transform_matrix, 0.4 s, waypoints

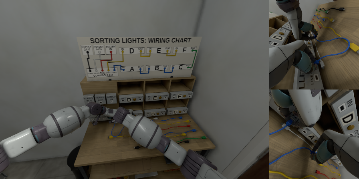R 750 12 63, 8 -38 -92, 99 -4 11, 2, tips 22 43 152, 24 74 155, 9 56 78. L 794 169 60, 48 3 -88, -17 98 -6, 1, tips 22 -43 153, 24 -72 155, 9 -56 78. Base. Head 0 29. Camera 155 0 696, 88 0 -48, 0 -100 0
right matrix: 0.074 0.994 0.084 0.750 0.926 -0.038 -0.376 0.012 -0.371 0.106 -0.923 0.063; gripper: 0.002; thumb: 0.022 0.043 0.152; index: 0.024 0.074 0.155; middle: 0.009 0.056 0.078
left matrix: -0.863 -0.168 0.476 0.794 -0.175 0.984 0.029 0.169 -0.473 -0.059 -0.879 0.060; gripper: 0.001; thumb: 0.022 -0.043 0.153; index: 0.024 -0.072 0.155; middle: 0.009 -0.056 0.078
base: 0.000 0.000 0.000
head: -0.001 0.501

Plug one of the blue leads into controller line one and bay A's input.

right matrix: 0.075 0.994 0.084 0.750 0.926 -0.038 -0.376 0.012 -0.371 0.106 -0.923 0.063; gripper: 0.000; thumb: 0.023 0.053 0.149; index: 0.025 0.065 0.152
left matrix: -0.863 -0.168 0.477 0.796 -0.176 0.984 0.028 0.169 -0.474 -0.059 -0.879 0.060; gripper: 0.000; thumb: 0.026 -0.067 0.145; index: 0.028 -0.047 0.145
